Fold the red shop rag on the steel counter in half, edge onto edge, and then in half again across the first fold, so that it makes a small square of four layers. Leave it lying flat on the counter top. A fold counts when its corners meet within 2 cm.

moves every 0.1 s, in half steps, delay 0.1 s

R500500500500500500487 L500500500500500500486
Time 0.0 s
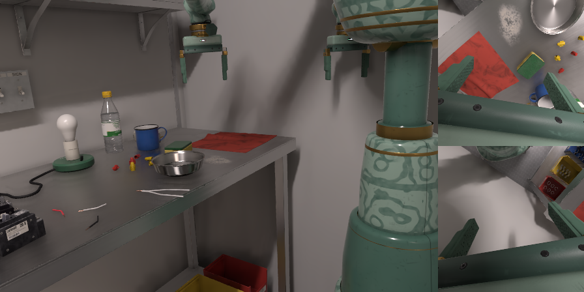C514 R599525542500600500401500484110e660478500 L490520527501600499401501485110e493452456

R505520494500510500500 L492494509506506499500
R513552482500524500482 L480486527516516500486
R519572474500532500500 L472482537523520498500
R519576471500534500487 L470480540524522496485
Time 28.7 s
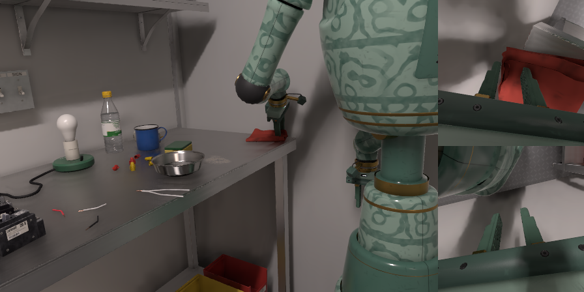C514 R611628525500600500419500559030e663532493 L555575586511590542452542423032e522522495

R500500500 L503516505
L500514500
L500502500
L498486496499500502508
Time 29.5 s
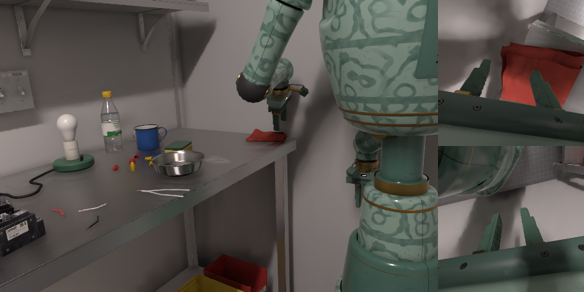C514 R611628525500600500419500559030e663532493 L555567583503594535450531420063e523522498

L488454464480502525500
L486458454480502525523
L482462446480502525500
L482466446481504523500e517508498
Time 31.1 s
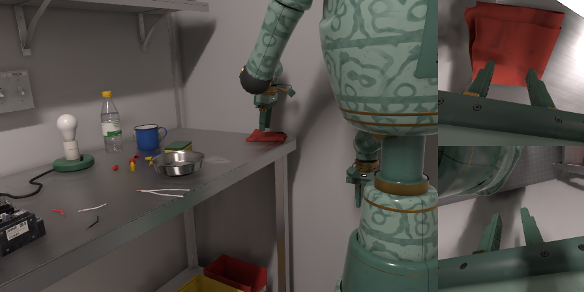C514 R611628525500600500419500559030e663532493 L540572580490599504458499409050e526518508

L500534500
L498530499
L494518495500502500500
L486506489500504500500
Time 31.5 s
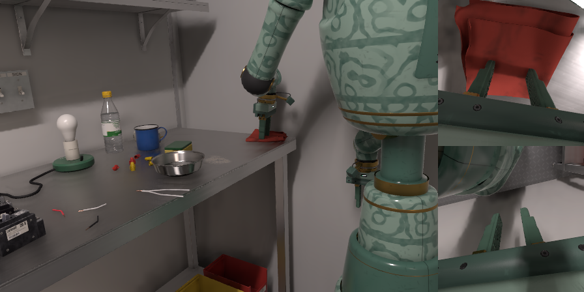C514 R611628525500600500419500559030e663532493 L539578580490599504458499409050e527518508

L471506479500510500500
L459506468500514500500
L453506463499516502500
L451506462499518502500
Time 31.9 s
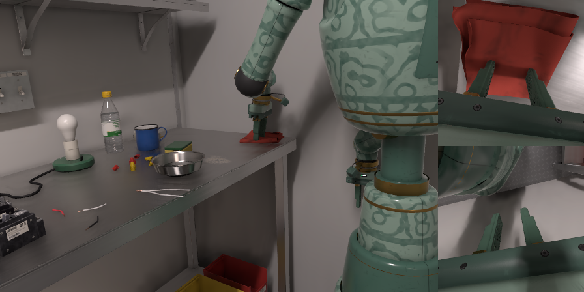C514 R611628525500600500419500559030e663532493 L533578576491599505451500413050e522519503

L453506466499516502500
L460506470498514499500
L472506477498510499500
L483504486
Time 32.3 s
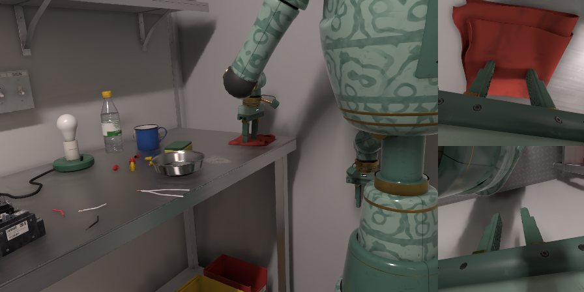C514 R611628525500600500419500559030e663532493 L524578569492599506442500419050e515518496

L491494492499502502500
L498478496
L515452497e487492503
L535432493502500501517
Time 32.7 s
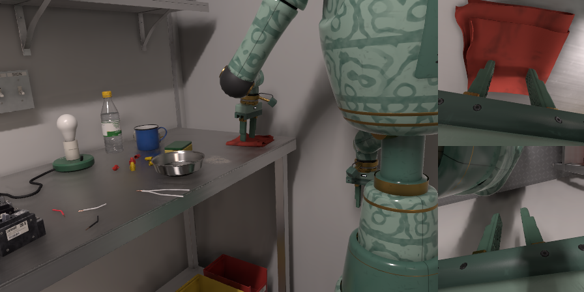C514 R611628525500600500419500559030e663532493 L523575568492599506441500420050e512517494

L553434489503498505500
L567448488505498509513
L578466487507498511500
L577478486507498511500
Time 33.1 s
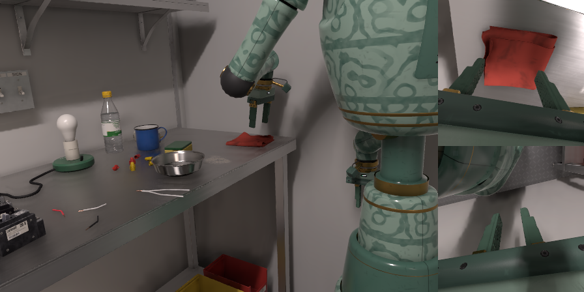C514 R611628525500600500419500559030e663533493 L535562566487599510441500419080e513518495

L550488490
hold
hold
hold
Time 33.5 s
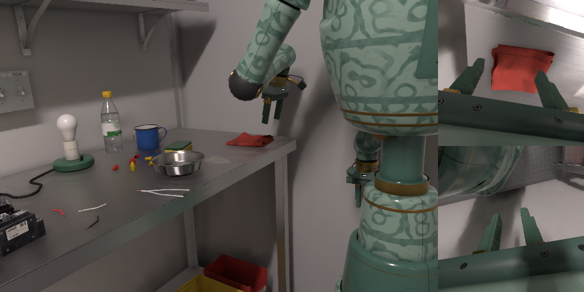C514 R611628525500600500419500559030e663533493 L544560564483598512442500419080e518520496

L493514505498498493461
L488530511496494486460
L484536513493492484460
L481534513493494484467
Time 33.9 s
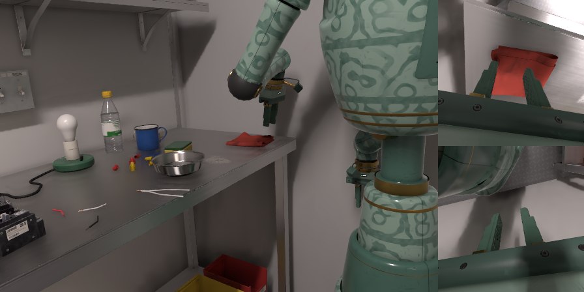C514 R611628525500600500419500559030e663533493 L542565566489599509444501417031e517520496

L483534512496494483500
L483534512497494485500
L489534507498496490500
L497534503
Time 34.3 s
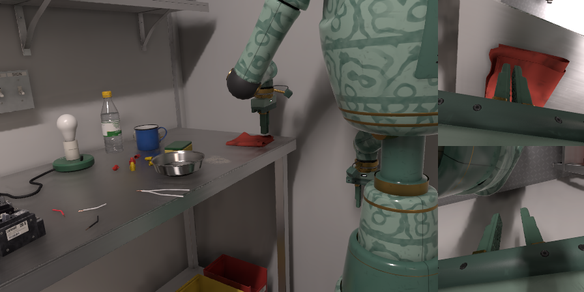C514 R611628525500600500419500559030e663533493 L538572568500600504448504414005e517519497

L501532498
L501526498502500501506
L502516501
L503508505500500500507
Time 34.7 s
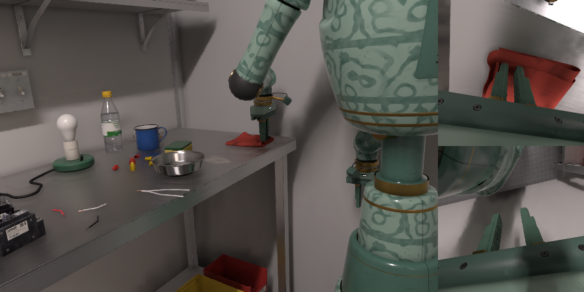C514 R611628525500600500419500559030e663533493 L538578568500600504449504414011e518520496

L505508507
L505508507500500500507
L505508507
L505508504
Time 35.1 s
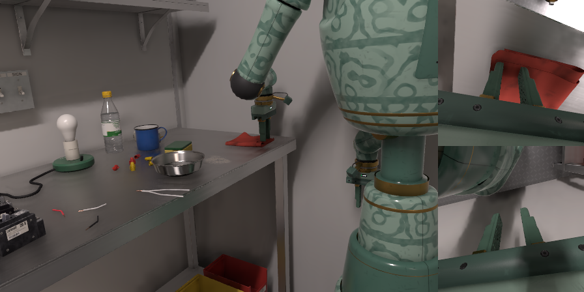C514 R611628525500600500419500559030e663533493 L539578570500600504448504414025e519520498

L503508503
L502508501500500500500
L502508501491500505500
L500504500485500508500
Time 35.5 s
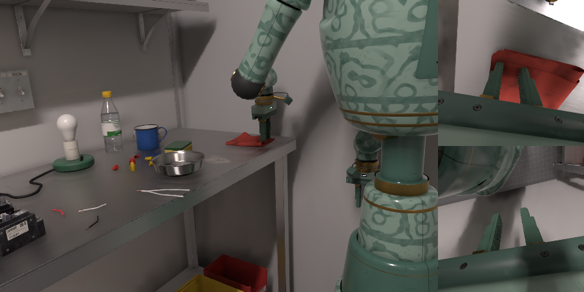C514 R611628525500600500419500559030e663533493 L539578571500600503448502414025e520520499

L501492498
L500478500501502498494
L489468504504514498500
L478466511503528497496
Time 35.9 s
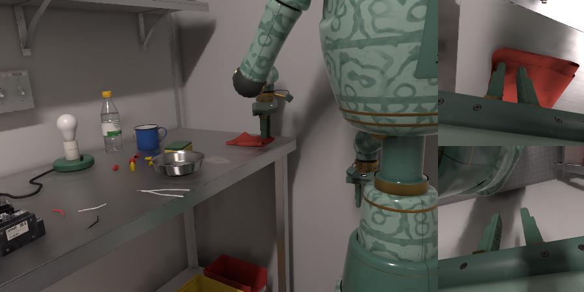C514 R611628525500600500419500559030e663533493 L539575571498600499447498415019e521519502

L474470515500534497500
L472478518500536497496
L465486520500536497500
L460494524498534499500
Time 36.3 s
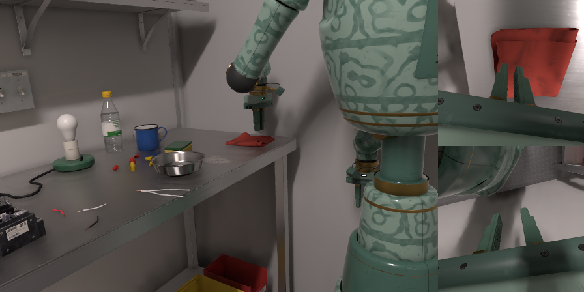C514 R611628525500600500419500559030e663533493 L533570574500600500427499432010e517516504

L450498532500534500500
L446504533500536500497
L454508527500534500500
L468514520502530501500
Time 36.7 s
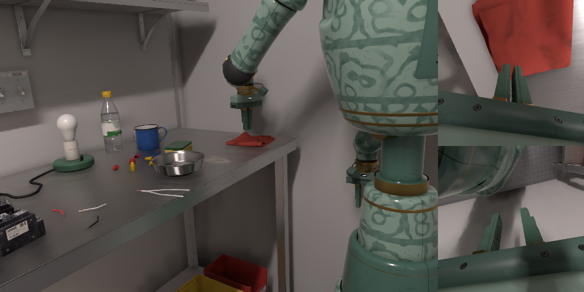C514 R611628525500600500419500559030e663533493 L523570581500600499411500453005e515511509

L483522512502520501500
L493530505502512501500
L499534502502508501500
L500532500502506501500
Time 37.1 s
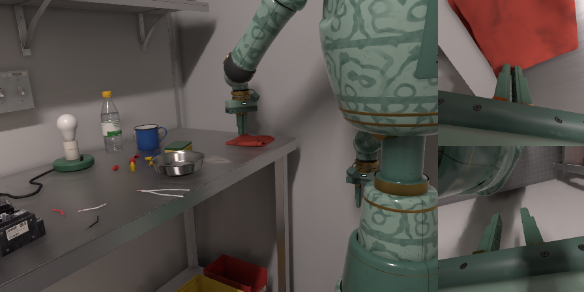C514 R611628525500600500419500559030e663533493 L519576583500600499406500466005e516509512

L500518500500504500497
L498504499
L500488497500500500507
L503470497500502500509
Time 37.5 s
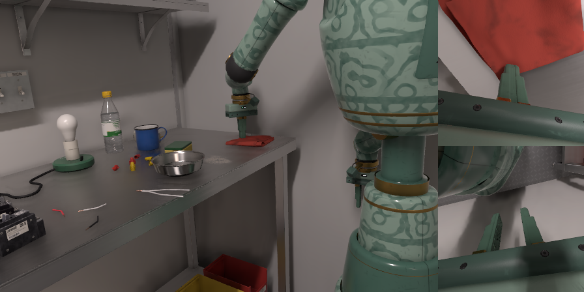C514 R611628525500600500419500559030e663533493 L519578583500600499405500469000e517510513

L511456493503512500500
L522454489504524501503
L526466488504532501500
L529480487504534501500
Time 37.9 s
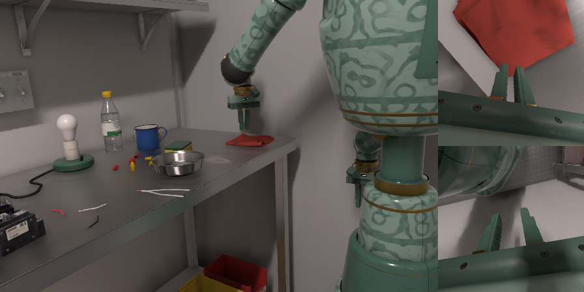C514 R611628525500600500419500559030e663533493 L522569582499600502402500481011e513510509

L529490490506532499500
L529496490504532498504
L532498490504534498500
L533496491504534498500
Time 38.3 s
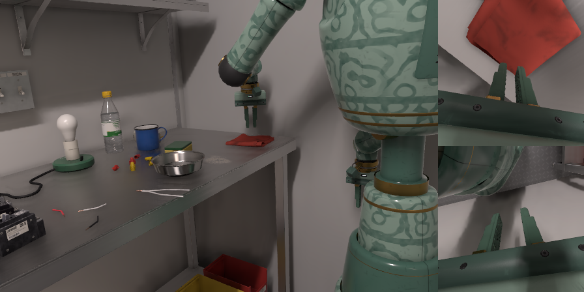C514 R611628525500600500419500559030e663533493 L528568580501600506400501506015e512511506

L536496491504532498500
L539498491504532498503
L542500490504532498500
L542498490506532499500
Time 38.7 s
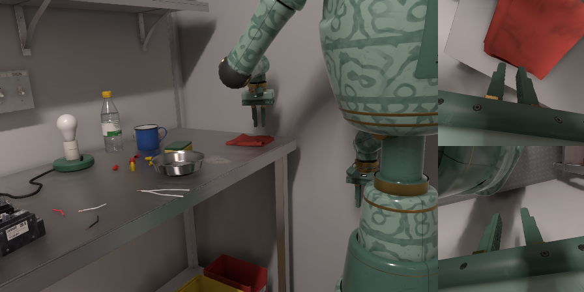C514 R611628525500600500419500559030e663533493 L537567578504600509405501530018e512512504

L545498490506532499500
L543500492504530498500
L528500495501518498500
L510500498500506500503
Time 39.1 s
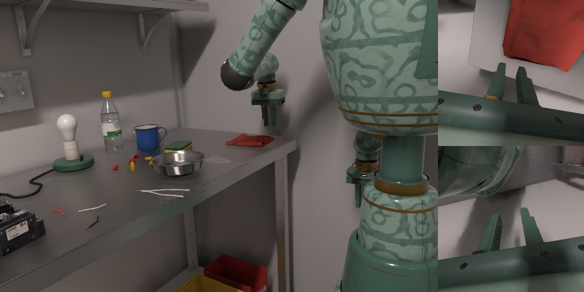C514 R611628525500600500419500559030e663533493 L545567576507599511414500551018e513514503

hold
hold
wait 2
L496522486497500510491
L490544474495500519500
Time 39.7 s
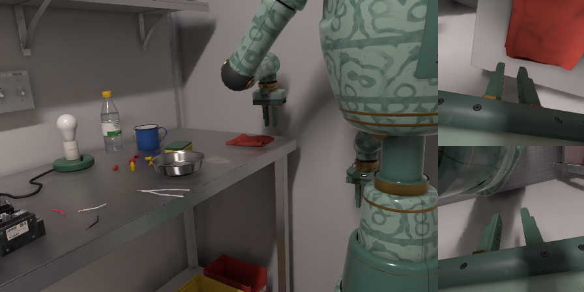C514 R611628525500600500419500559030e663533493 L546567576507599511414500551021e513514503

L492546475495500522500
L496538483496498520500
L498532490
L498526496499500504488
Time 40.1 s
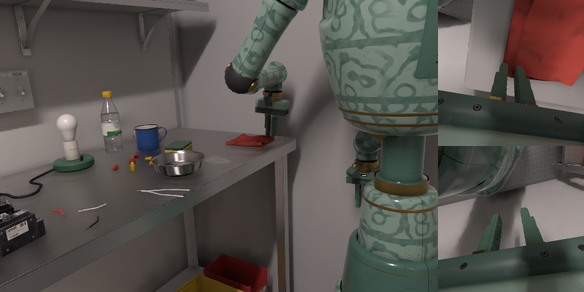C514 R611628525500600500419500559030e663533493 L544576571492599508415489551012e516516502

L497514500502500504500
L493508502502500504500
L493508502500500503500
hold
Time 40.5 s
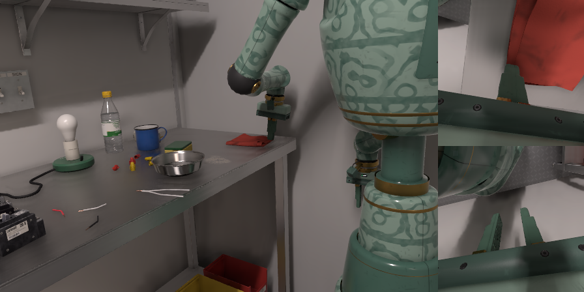C514 R611628525500600500419500559030e663532493 L544578571489599508415486551000e517517502

L496502499
L498496499500500500512
L501488498500500497500
L503480500498500493514
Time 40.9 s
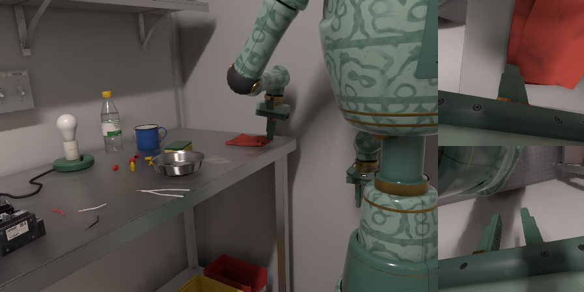C514 R611628525500600500419500559030e663533493 L543578571488599508415486551006e517517502

L506470502499500489500
L508462509503502481500
L512458523505502478500
L511462530507500480500
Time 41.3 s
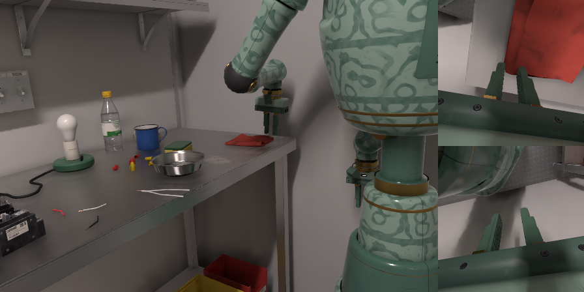C514 R611628525500600500419500559030e663533493 L545572572497600509415493551020e515515502

L509476520503500487500
L504490508501500496500
L502498501
hold
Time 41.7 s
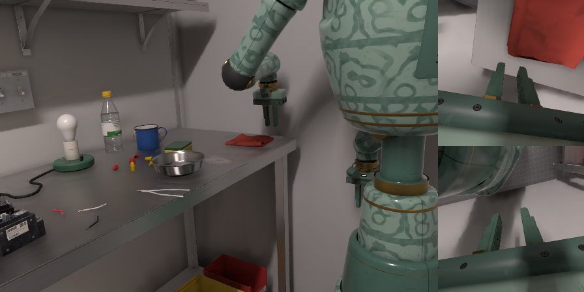C514 R611628525500600500419500559030e663533493 L546567577507599511414500552020e514514504

hold
hold
L495522481500500513500
L491542464498500527500
L491546470500498534500
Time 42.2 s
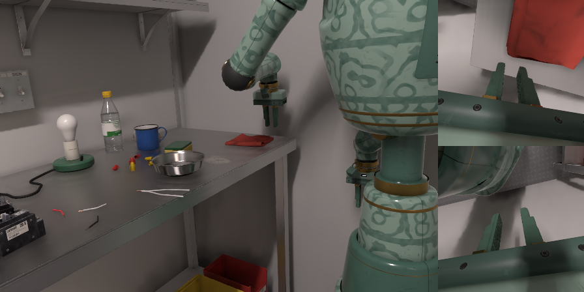C514 R611628525500600500419500559030e663533493 L546569575503599511414497551020e514514503

L494540485503498531500
L498534493502500520500
L498526499
L498514499
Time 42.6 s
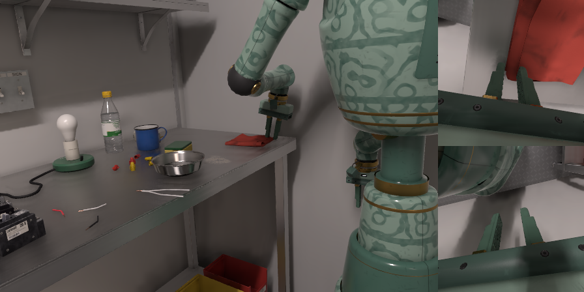C514 R611628525500600500419500559030e663533493 L545578571483598512416479551020e518517501

L498514499500500500494
L496514502502500501500
L493512502502500504490
L486510507503500505500
